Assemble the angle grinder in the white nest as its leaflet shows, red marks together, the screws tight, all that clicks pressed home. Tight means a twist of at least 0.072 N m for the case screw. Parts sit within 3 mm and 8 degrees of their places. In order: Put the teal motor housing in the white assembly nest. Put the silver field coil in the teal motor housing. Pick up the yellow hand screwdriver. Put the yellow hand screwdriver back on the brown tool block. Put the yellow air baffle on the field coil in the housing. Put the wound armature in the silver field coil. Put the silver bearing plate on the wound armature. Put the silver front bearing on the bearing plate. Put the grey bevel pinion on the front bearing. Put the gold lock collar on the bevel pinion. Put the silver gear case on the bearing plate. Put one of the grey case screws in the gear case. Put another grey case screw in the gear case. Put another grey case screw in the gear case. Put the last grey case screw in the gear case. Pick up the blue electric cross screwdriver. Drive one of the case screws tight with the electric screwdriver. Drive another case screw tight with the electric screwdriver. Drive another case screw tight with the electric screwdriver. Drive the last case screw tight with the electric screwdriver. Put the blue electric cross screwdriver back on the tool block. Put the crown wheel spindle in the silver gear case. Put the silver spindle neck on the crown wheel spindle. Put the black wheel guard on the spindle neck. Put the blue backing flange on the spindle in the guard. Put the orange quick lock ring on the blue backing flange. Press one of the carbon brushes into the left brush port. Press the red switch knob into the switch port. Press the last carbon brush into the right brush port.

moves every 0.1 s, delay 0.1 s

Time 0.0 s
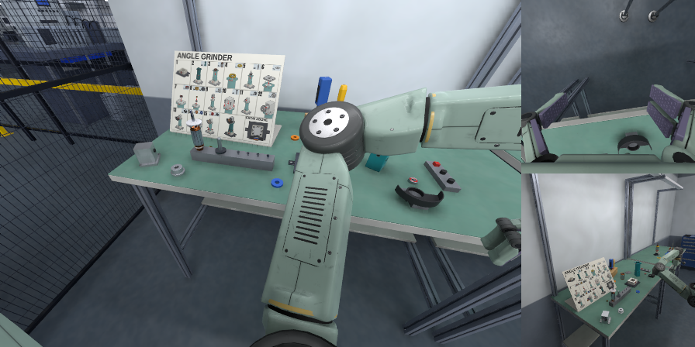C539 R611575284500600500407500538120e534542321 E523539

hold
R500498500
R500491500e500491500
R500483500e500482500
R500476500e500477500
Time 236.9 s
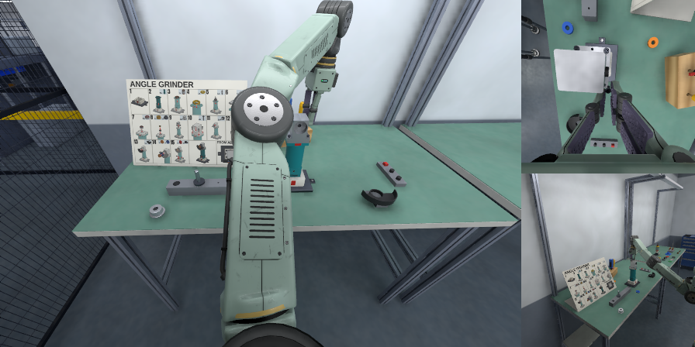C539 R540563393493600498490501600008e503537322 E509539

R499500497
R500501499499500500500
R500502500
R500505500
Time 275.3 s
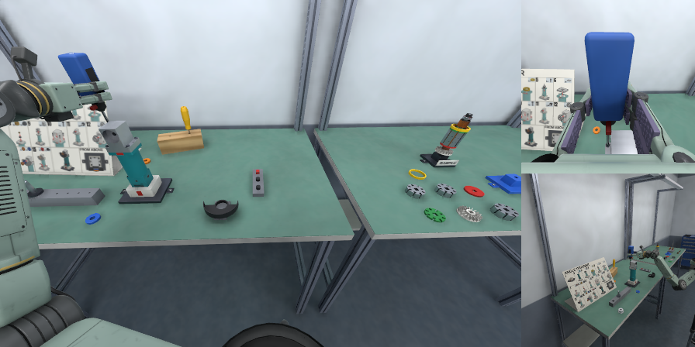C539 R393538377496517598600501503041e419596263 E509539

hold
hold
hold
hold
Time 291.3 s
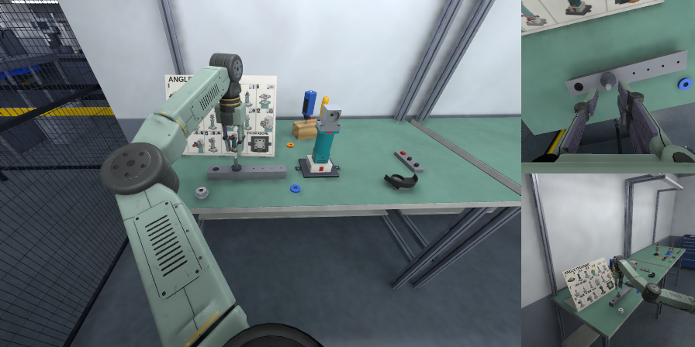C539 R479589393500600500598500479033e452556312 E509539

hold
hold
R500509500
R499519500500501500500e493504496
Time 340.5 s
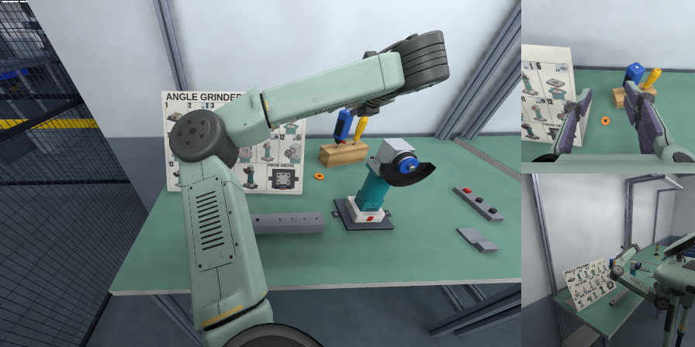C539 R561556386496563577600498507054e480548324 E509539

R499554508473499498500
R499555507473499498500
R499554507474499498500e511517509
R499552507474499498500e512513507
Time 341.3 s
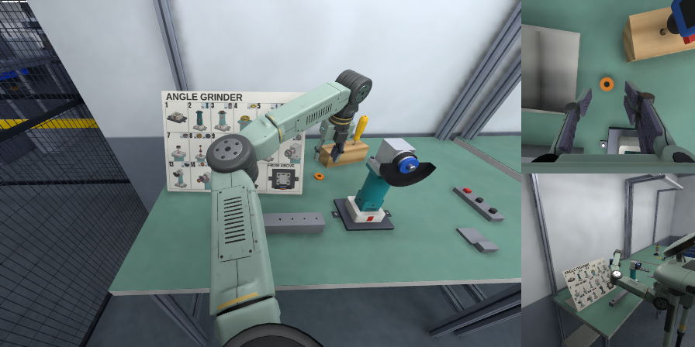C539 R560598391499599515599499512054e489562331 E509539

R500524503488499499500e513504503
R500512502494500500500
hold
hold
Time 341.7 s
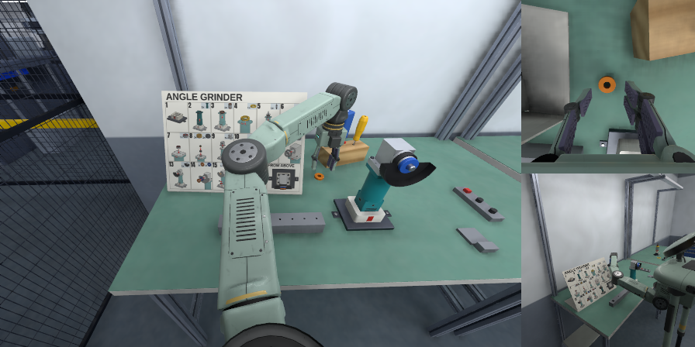C539 R560607393500600499599500513054e495565333 E509539

hold
hold
hold
R500500499
hold
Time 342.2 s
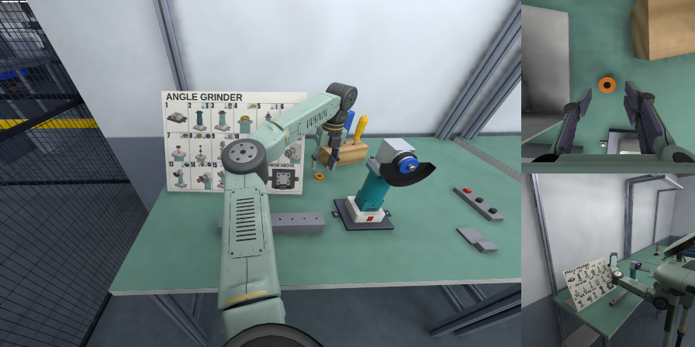C539 R560607393500600500599500512054e495565333 E509539

hold
hold
R499511500
R498523501500499499500
R498526501
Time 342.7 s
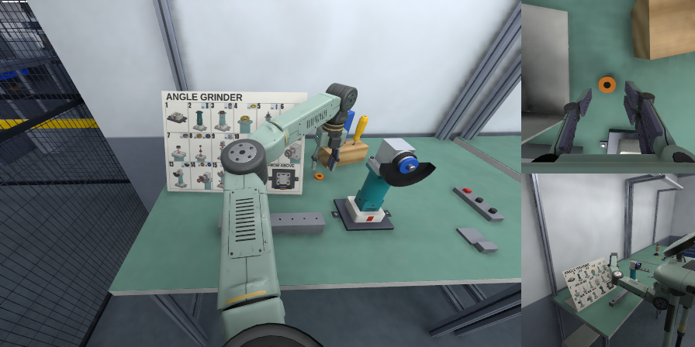C539 R559609392500600500599500512054e494566333 E509539

R499521500
R500511500
hold
R500500500
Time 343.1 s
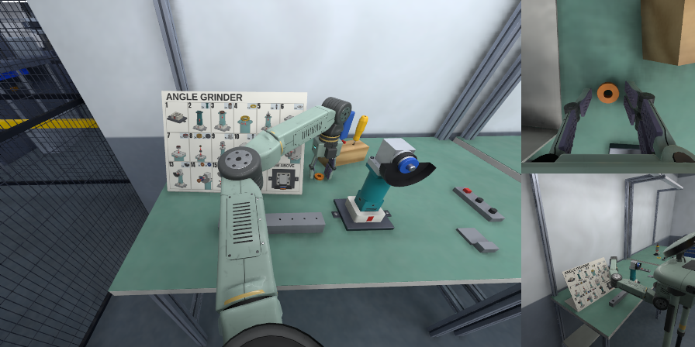C539 R559617393501600500599499513054e492570333 E509539

hold
R500500500500500500460
R500500500500500500460
R500500500500500500460
R500500500500500500460
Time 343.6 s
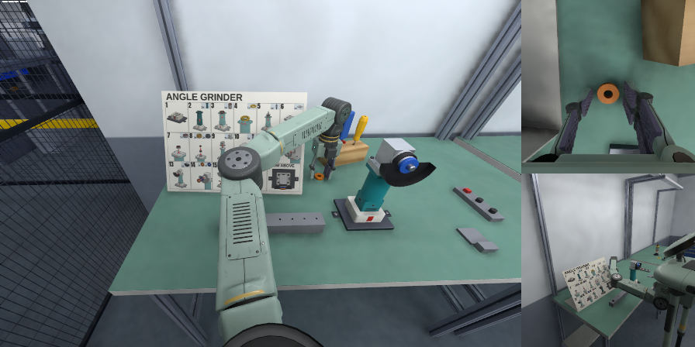C539 R559617393501600500599499513047e492570333 E509539

R500500500500500500461
hold
hold
hold
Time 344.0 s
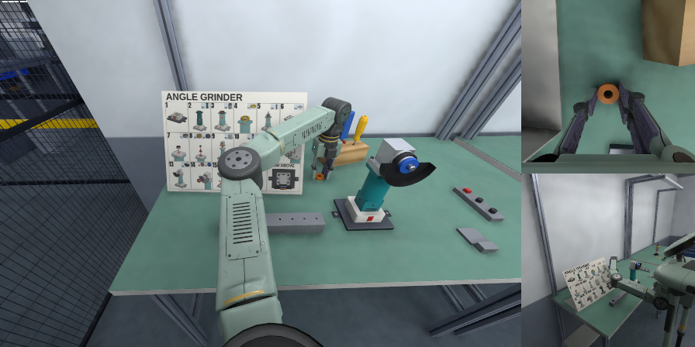C539 R559617393501600500599499513034e492570333 E509539

R500498500
R500490499501500501500
R500481498503501501500
R500474495507501502500
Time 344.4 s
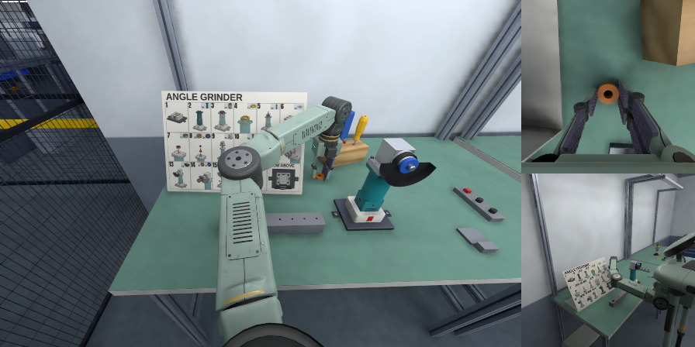C539 R559616392500600500599500513034e492569333 E509539

R498471491512500503500
R495466487518500503500
R492462483522500502500
R488460480524500501500
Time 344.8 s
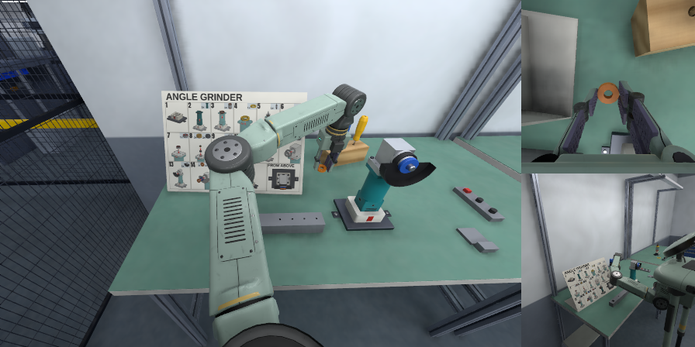C539 R558603389496598519599502513034e485561330 E509539

R485461477525500499500
R481464474526500498500e459479474
R478466471527500498500e460493477
R476469470526501500500e463502480
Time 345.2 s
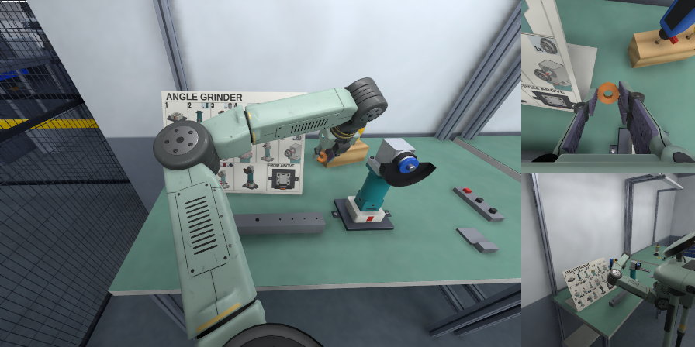C539 R552586379496584555599496513034e469549319 E509539

R475472469525502502500e466498477
R477477470521502504500
R482483476516502505500
R490491487509501504500
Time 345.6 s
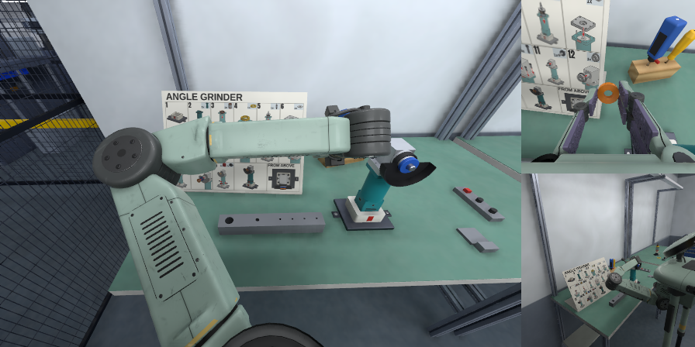C539 R542574365497558582600495508034e454548309 E509539

R496498496
hold
hold
B499499500
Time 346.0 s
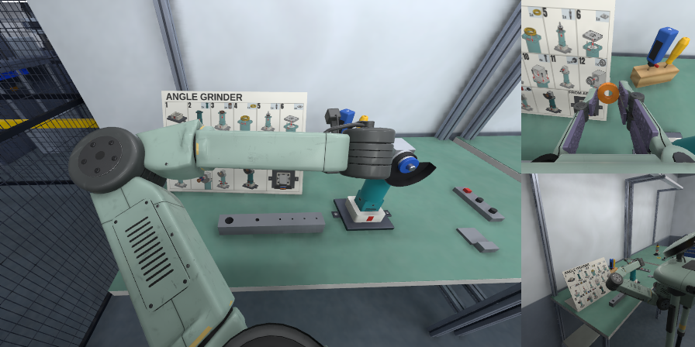C539 R539572361496551586600498506034e452546306 E509539

B494497500
B484492500
B472485500
B461479500
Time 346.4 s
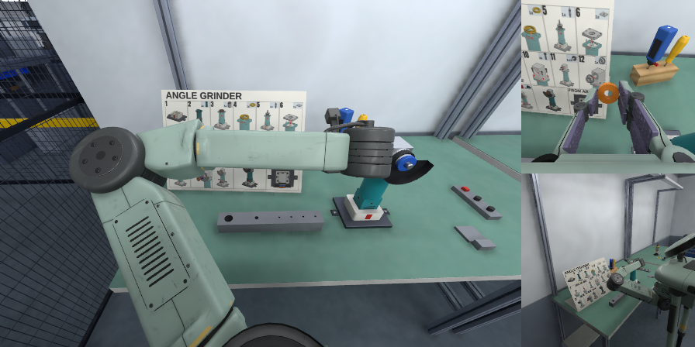C539 R539572361496551586600498506034e452546305 E509539

R501498498 B454475500
B449473500
B446471500
B444470500
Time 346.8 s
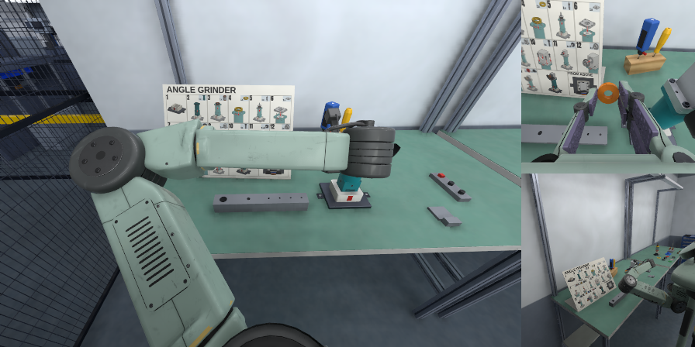C539 R539572362496551586600498506034e452546306 E509539

B447472500
B452474500
B457477500
B467482500
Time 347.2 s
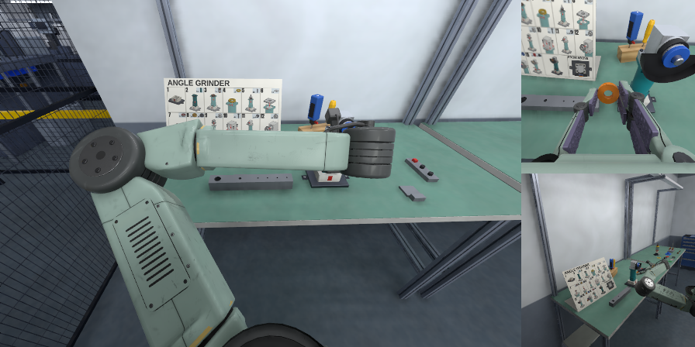C539 R539572362496551586600498506034e452546306 E509539

B477488499
B489495500
hold
hold
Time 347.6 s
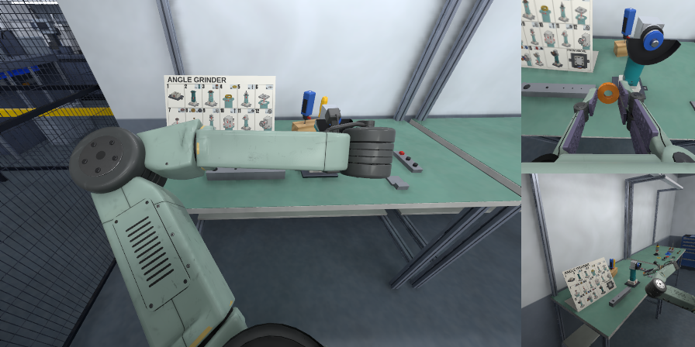C539 R539571362496551586600498506034e451546306 E509539

hold
hold
hold
hold
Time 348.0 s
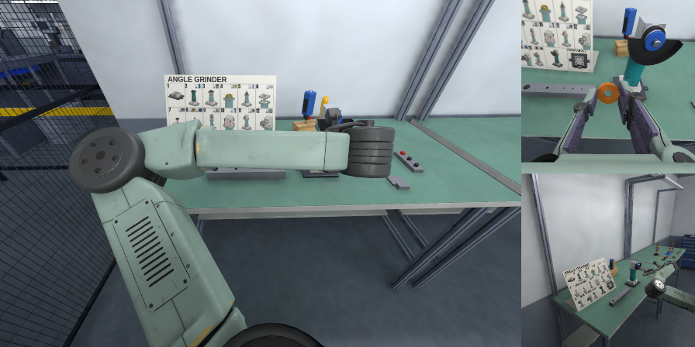C539 R539572362496551586600498506034e452546306 E509539

R502499502501500500500
R511494509507501499500
R522491518513502499500e517504516
R532489524520501500500e529507526
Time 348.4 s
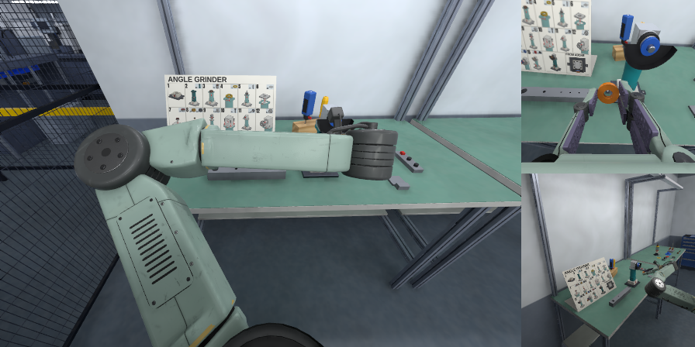C539 R542570365497545589600497505034e453546307 E509539

R536489527524500502500e538499525
R538488526526500503500
R535488523525499503500
R523492521517500502500
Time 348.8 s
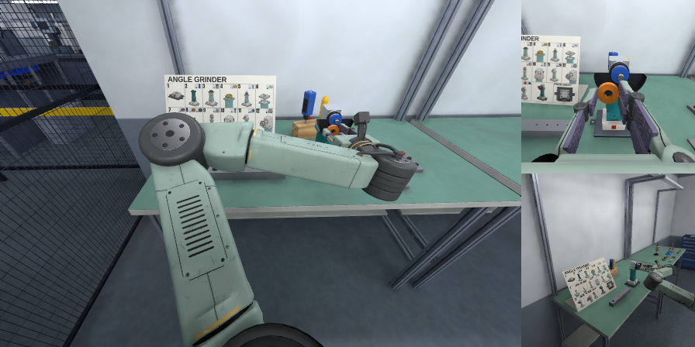C539 R557565376495512599600499505034e468545317 E509539

R510496519509500501500
R502499512
hold
hold
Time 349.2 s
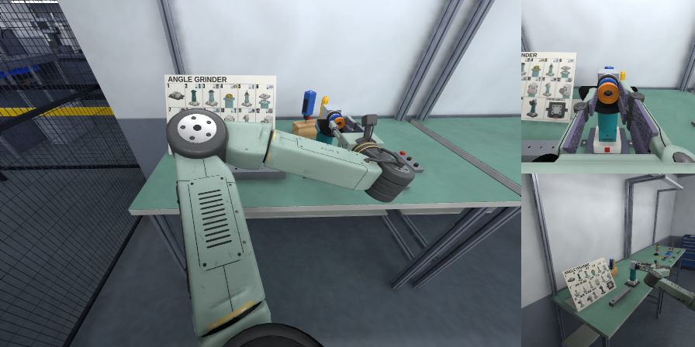C539 R562564383495500600600500505034e476545321 E509539

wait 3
R499501501499500501500
R499501504
R500500506
R500500506
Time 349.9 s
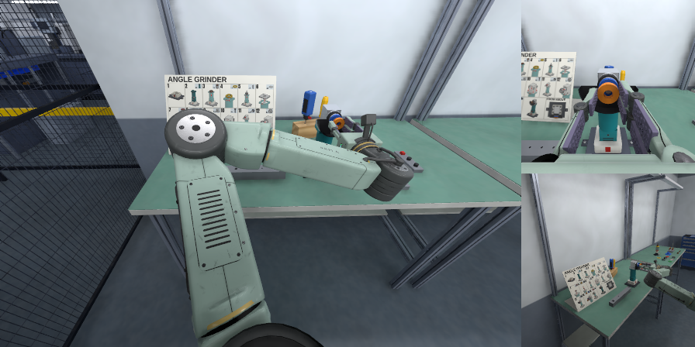C539 R561564383495501600600501505034e476545321 E509539

R500500505
R499500505
R500500506
R500499506
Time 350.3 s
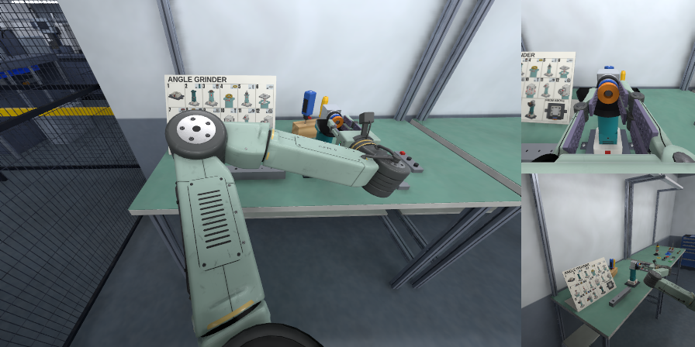C539 R561564386495501600600501505034e476545321 E509539

R500499506
R499500506
R499500506
hold
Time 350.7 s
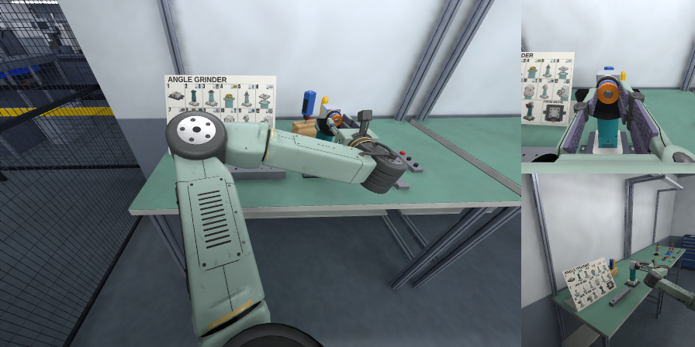C539 R561564388495501600600501505034e476546321 E509539

R500501500
R500501497e500497499
R500501495e500496498
R500500497500500500500
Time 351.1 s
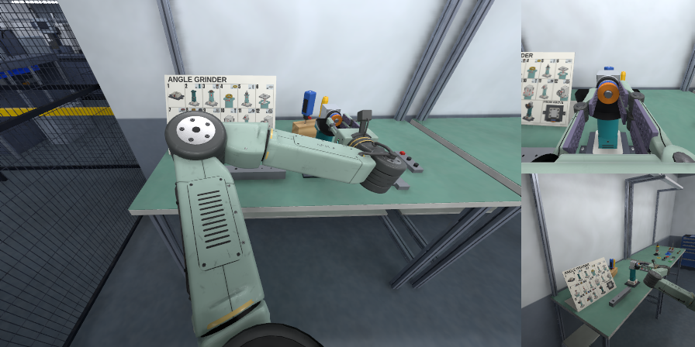C539 R561564388495501600600501505034e476546321 E509539

R500500499
hold
hold
R500500500500500500516
hold
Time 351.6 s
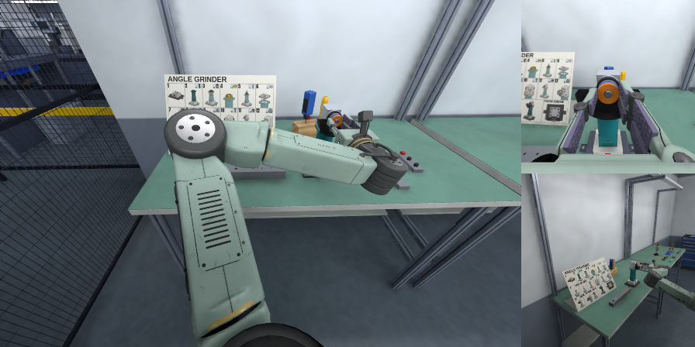C539 R561563387495501600600501505034e476545321 E509539

hold
hold
hold
hold
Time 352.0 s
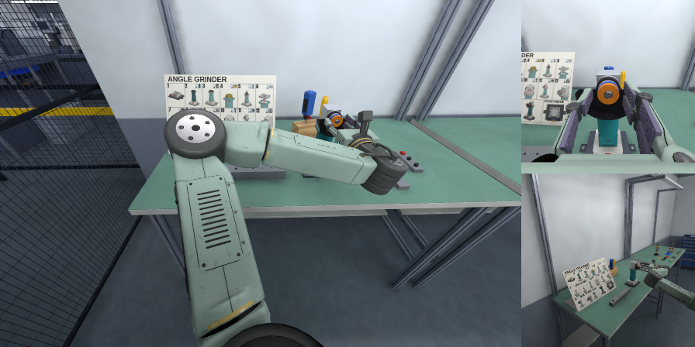C539 R561563387495501600600501505050e476545321 E509539

R500500495
R500500485
R505502480497500499500
R513506482490500498500
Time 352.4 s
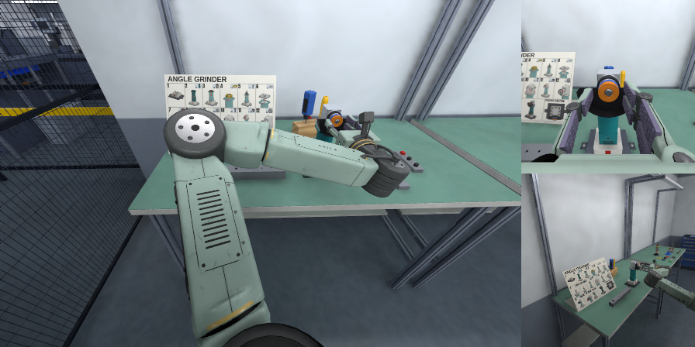C539 R561564384495501600600501505050e476545320 E509539

R521510485483500497500
R527512487477500497500
R530512486473500498500
R532512487472500500500
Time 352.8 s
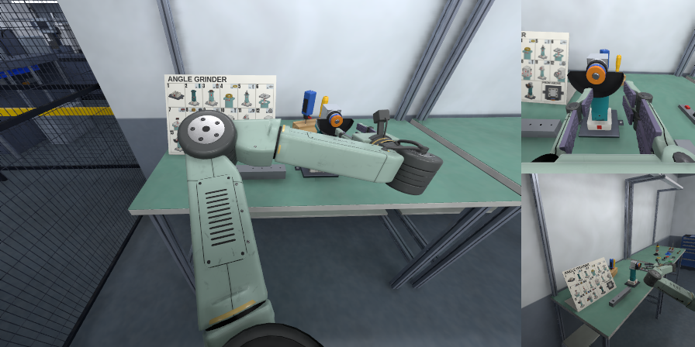C539 R570567377496524597600497505050e482547324 E509539

R533512490472500501500
R537512492471501501500
R536511493473501501500
R536510493476501500500
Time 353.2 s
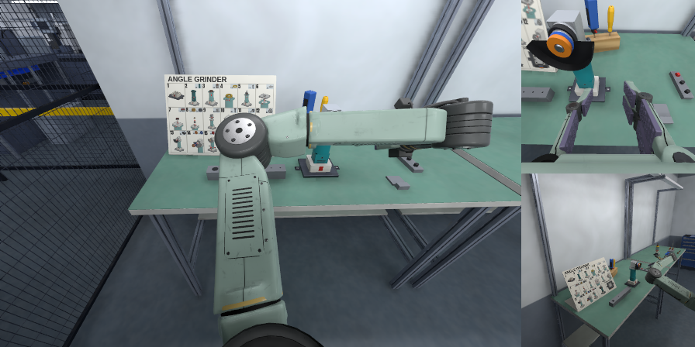C539 R584573373496562578600500506050e498550328 E509539

R528508495483501499500
R515504498491501499500
hold
hold
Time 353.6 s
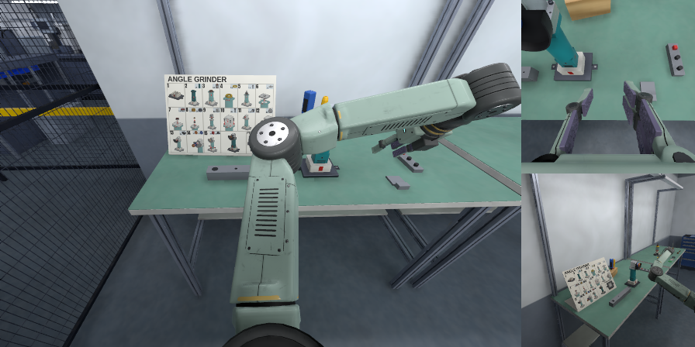C539 R596576371497581559600501504050e511552330 E509539

hold
hold
hold
R499500501
R499500502
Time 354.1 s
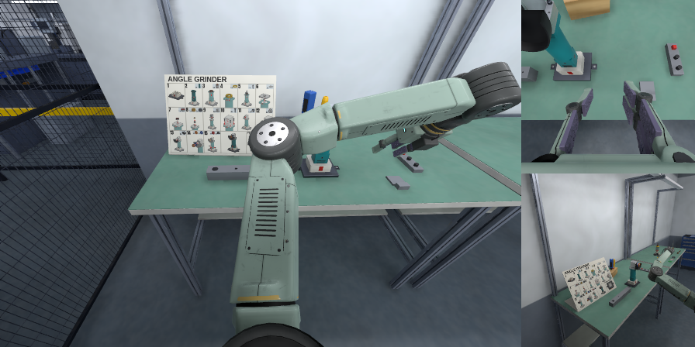C539 R596576371497581559600500504050e511552330 E509539

hold
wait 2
B501499500
B503496500
B506491500
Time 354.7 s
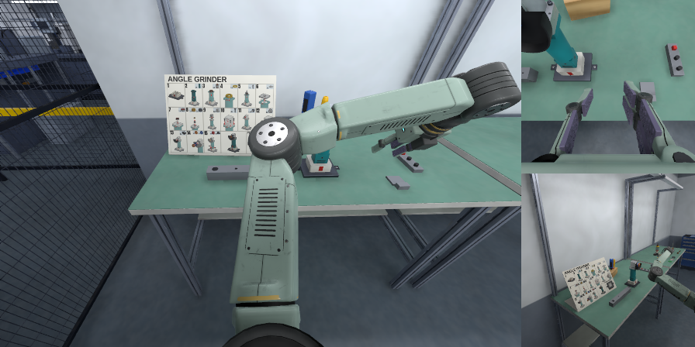C539 R596576372497581559600500504050e511552330 E509539

B509485500
B512480500
B515475500
B517471500
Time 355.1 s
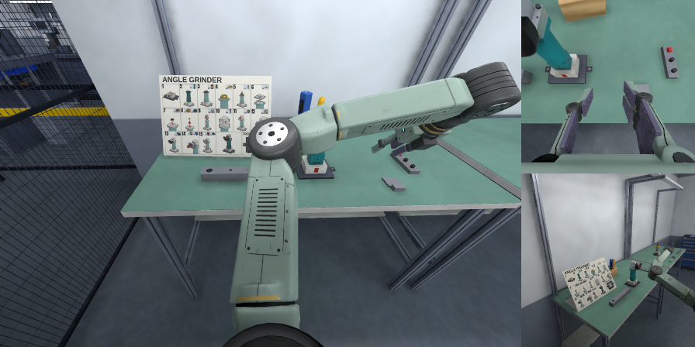C539 R596576372497580559600500504050e511552330 E509539

B519467500
B521464500
B523461500
B524459501
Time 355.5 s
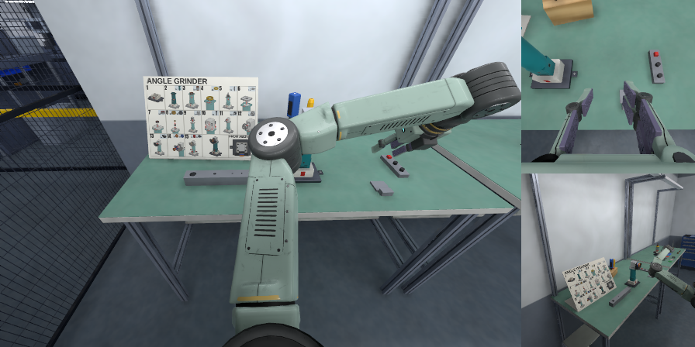C539 R596576372497580559600500504050e513552331 E509539

B525459501
B525458500
B525458500
B525458500
